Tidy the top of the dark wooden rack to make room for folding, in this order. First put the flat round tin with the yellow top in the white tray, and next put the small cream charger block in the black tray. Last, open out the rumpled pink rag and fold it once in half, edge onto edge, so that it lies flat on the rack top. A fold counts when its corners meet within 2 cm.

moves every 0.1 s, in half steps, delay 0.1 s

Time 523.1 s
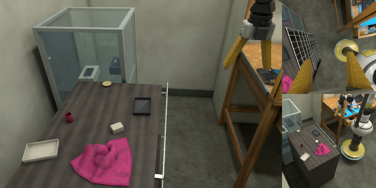C535 R587593421500600500599500488111e654472361

hold
R500506500
R500518500e500518500
R500534500e502536499
R500548500e498546501
R500554500e493544505
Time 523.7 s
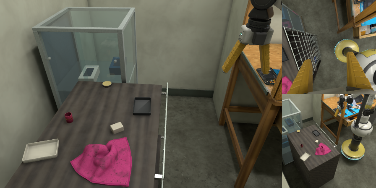C535 R587599421500600500599500488111e654475361

R500550500e495544504
R500542500e500542500
R500538500e502542499
R500532500e507542495
R500518500e508530492
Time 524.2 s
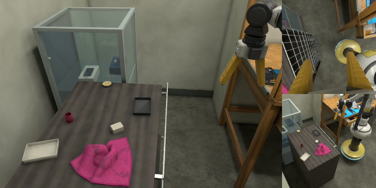C535 R587611421500600500599500488111e653487362

hold
hold
hold
hold
R478500505503498501460
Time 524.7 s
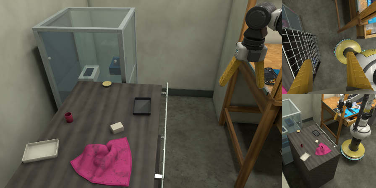C535 R587612421500600500599500488111e654491361

R452500510504494500460
R424502516509490500460
R405502522512488502500
R390502524512486503460
R383502527513486505472
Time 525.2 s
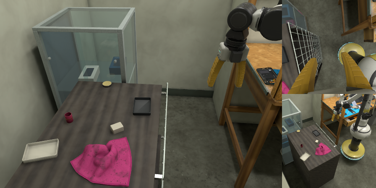C535 R570613425500600507600501495072e646492367

R379502527513486505500
R380502526513484505500
R380502526513484505500
R379502527515484504500
R377504529515484504500
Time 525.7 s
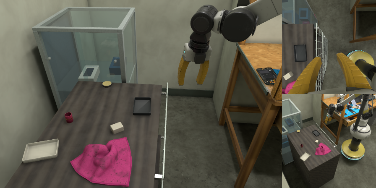C535 R542613431496599517600502508055e627497375

R381506532513484505500
R382508534513486505500
R384510535515486504500
R386516539516484506500
R386518543516484506500
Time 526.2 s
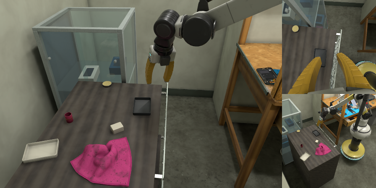C535 R507615440491595529597502523055e606508381

R385522548515484504500
R387524547515484504500
R392528551516484506500
R394530553516484506500
R404530550513484505500
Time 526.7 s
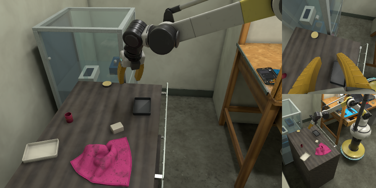C535 R478622453484591539593501536055e587528387

R414528548513486505500
R434522539511490504500
R453516527508492503500
R477508517
hold
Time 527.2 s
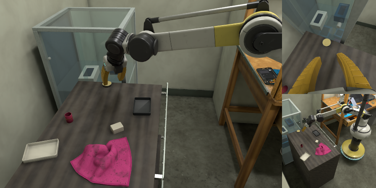C535 R460628462479587544589499545055e575551392

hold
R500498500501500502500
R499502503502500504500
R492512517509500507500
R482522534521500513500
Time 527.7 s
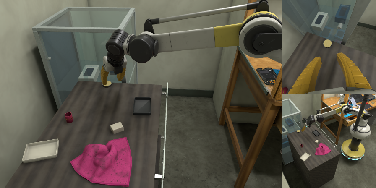C535 R459628463477586545589500545055e575551392

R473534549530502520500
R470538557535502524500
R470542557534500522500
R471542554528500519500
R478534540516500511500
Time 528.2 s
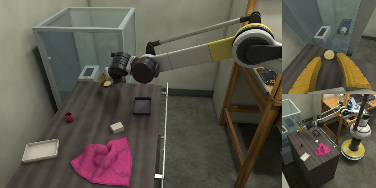C535 R452638476464566566589504545055e573560393

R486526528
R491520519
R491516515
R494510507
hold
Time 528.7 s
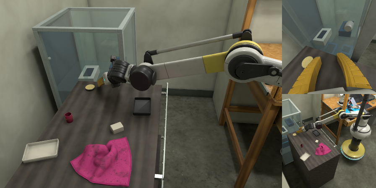C535 R449644482462562569589504545055e571573396

hold
R500500500
R500496500501498502460
R501480493503486503460
R499462483508470503460
R483460477511456506500
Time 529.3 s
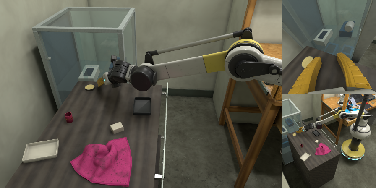C535 R449643482458561568587505549055e572570396

R460472474512448508460
R436490473513442510475
R425504474513444510500
R435514480510458509500
R456518489507472506500
